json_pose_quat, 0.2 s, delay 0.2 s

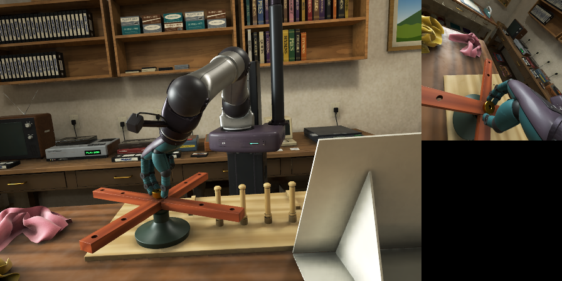R 679 -27 120, 0 0 -100, -46 -89 0, 26, tips 16 25 124, 24 67 125, 6 67 125, -10 43 56, -22 41 51. Base. Camera 1226 305 348, -92 -34 -19, -33 94 -7
{"arm": {"position": [0.679, -0.027, 0.120], "rotation": [0.000, -0.971, 0.238, 0.000], "gripper": 0.026, "thumb": [0.016, 0.025, 0.124], "index": [0.024, 0.067, 0.125], "middle": [0.006, 0.067, 0.125], "ring": [-0.010, 0.043, 0.056], "little": [-0.022, 0.041, 0.051]}, "base": [0.000, 0.000, 0.000]}

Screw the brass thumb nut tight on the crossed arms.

{"arm": {"position": [0.677, -0.024, 0.123], "rotation": [0.001, -0.980, -0.201, 0.001], "gripper": 0.038, "thumb": [0.015, 0.020, 0.124], "index": [0.024, 0.073, 0.125], "middle": [0.006, 0.072, 0.125], "ring": [-0.010, 0.041, 0.065], "little": [-0.022, 0.039, 0.055]}}
